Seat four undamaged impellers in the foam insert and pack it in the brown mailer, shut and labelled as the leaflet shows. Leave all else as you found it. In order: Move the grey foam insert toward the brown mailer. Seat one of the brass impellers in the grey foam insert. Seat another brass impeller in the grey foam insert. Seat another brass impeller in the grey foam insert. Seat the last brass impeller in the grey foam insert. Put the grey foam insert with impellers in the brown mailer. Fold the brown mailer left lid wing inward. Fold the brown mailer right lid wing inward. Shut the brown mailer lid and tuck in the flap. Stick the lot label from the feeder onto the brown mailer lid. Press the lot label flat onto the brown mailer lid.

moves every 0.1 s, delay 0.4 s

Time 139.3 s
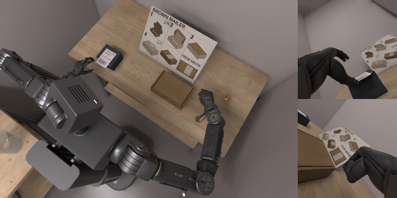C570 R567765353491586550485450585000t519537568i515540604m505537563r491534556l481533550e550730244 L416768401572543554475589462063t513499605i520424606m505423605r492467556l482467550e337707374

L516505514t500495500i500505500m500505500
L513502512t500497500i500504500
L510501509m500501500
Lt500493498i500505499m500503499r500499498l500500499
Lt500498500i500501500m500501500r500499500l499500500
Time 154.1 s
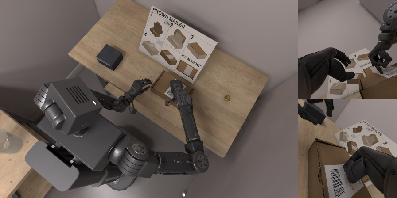C570 R531779371495596528483471594000t518537567i515540604m505537563r491534556l481533550e548739264 L498765369576540551480589459025t513480604i520443605m505443605r491466555l482467550e389765363

R503517506i500499500
R500513501
R500512499i500502501
R500510500
R500500500
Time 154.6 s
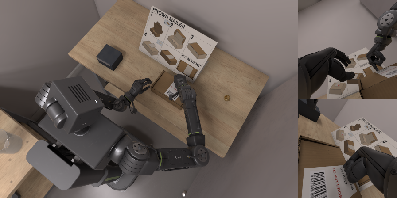C570 R536778378495596527483473595000t518537567i514540605m505537563r491534556l481533550e549738271 L498765369576541551480589459025t513480604i520443605m505443605r491466555l482467550e389765363

R501491499
R510488493
R519488486i499501500
R527491479
R528497477i500501500
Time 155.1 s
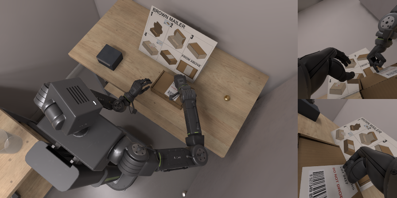C570 R537779378495596528483471594000t518537567i515540604m505537563r491534556l481533550e548739271 L498765369576540551480589459025t513480604i520443605m505443605r491466555l482467550e389765363

R522508483
R513518491i500501501
R504519496i500501500
R500514499i500501500
R499512498i499502501
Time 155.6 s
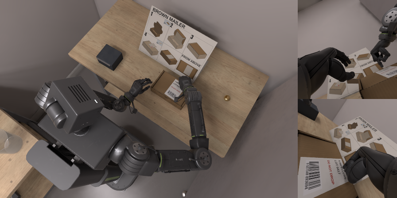C570 R544775374495596527483472595000t518537567i515538604m505537563r491534556l481533550e551735266 L498765369576541551480589459025t513480604i520443605m505443605r491466555l482467550e389765363

R499510499i499503501
R500501499i499502501
R498491497i500501500
R489489485
R480490473
